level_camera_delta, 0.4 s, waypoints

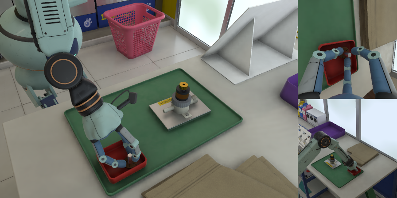R -34 495 329, 52 80 -28, -7 -29 -95, 24, tips 0 -20 146, 17 9 146, -17 10 146. Camera 531, 2 68 73, 100 -3 0

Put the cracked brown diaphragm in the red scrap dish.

R500463500500500500501t500499500i500500499m499500499
